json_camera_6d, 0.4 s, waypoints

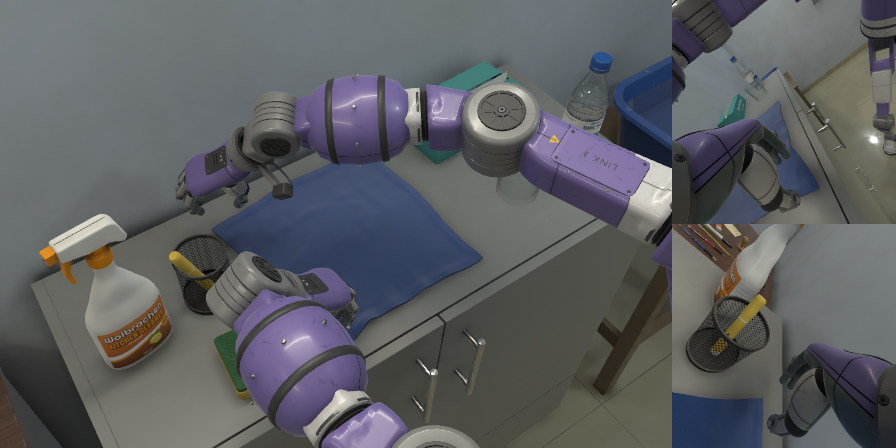R -185 -31 1092, -3 38 92, -99 12 -8, 45, tips 15 17 124, 21 77 125, 4 77 125, -12 78 122. L -18 147 959, -5 59 81, -76 50 -41, 46, tips 15 -17 125, 24 -78 126, 6 -77 125, -10 -40 66. Camera 889, -2 -65 -76
{"right": {"position": [-0.185, -0.031, 1.092], "rotation": [0.137, 0.918, -0.373, -0.990, 0.117, -0.076], "gripper": 0.045, "thumb": [0.015, 0.017, 0.124], "index": [0.021, 0.077, 0.125], "middle": [0.004, 0.077, 0.125], "ring": [-0.012, 0.078, 0.122]}, "left": {"position": [-0.018, 0.147, 0.959], "rotation": [0.646, 0.635, -0.424, -0.762, 0.502, -0.409], "gripper": 0.046, "thumb": [0.015, -0.017, 0.125], "index": [0.024, -0.078, 0.126], "middle": [0.006, -0.077, 0.125], "ring": [-0.010, -0.040, 0.066]}}

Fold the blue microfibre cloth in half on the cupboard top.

{"right": {"position": [-0.175, 0.007, 1.135], "rotation": [0.121, 0.920, -0.374, -0.992, 0.105, -0.064], "gripper": 0.045, "thumb": [0.015, 0.017, 0.125], "index": [0.021, 0.077, 0.125], "middle": [0.004, 0.077, 0.125], "ring": [-0.012, 0.078, 0.122]}, "left": {"position": [-0.020, 0.170, 0.997], "rotation": [0.632, 0.643, -0.432, -0.774, 0.493, -0.398], "gripper": 0.046, "thumb": [0.015, -0.017, 0.125], "index": [0.024, -0.078, 0.126], "middle": [0.006, -0.078, 0.125], "ring": [-0.010, -0.041, 0.065]}}
